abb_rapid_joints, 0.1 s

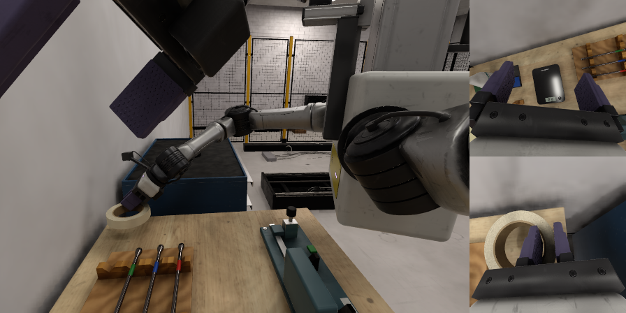R joints 85 14 -104 86 -141 48 70, 641 58 972, 66 35 -67, 46 -89 0, 21. L joints 51 128 -18 139 -83 72 31, 286 463 1309, 61 34 -72, 10 -93 -36, 94. Torso joints 359. Base. Camera 155 578 1315, 28 -91 -30, -95 -30 1
T_ROB_R: MoveAbsJ [84.7,13.7,-103.8,86.3,-141.0,47.6,70.3], vmax, fine, tool0;
T_ROB_R: g_MoveTo 20.7;
T_ROB_L: MoveAbsJ [50.7,128.4,-18.0,138.7,-83.4,71.6,30.5], vmax, fine, tool0;
T_ROB_L: g_MoveTo 94.0;
Set_torso [359.2];
Set_base [0.0,0.0,0.0];

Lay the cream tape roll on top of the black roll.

T_ROB_R: MoveAbsJ [88.5,14.4,-102.6,88.3,-136.4,49.5,68.4], vmax, fine, tool0;
T_ROB_R: g_MoveTo 0.4;
T_ROB_L: MoveAbsJ [50.6,128.4,-17.9,138.6,-83.3,71.6,30.5], vmax, fine, tool0;
